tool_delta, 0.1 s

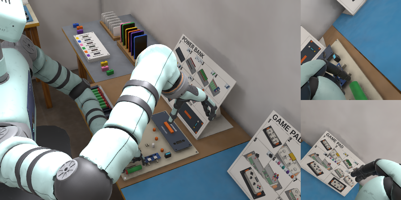R 111 575 639, 0 100 0, 97 0 24, 81, tips 13 -10 103, 18 89 104, 3 89 105. L -40 1038 868, 0 100 0, -90 0 -44, 51, tips 13 4 105, 13 -83 105, 5 -36 62. Base. Camera 1064, 1 63 77, 100 -2 0

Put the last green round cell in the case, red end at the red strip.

R500500500500500500500 L500501505500500500499i500500500m500500500 B500500500
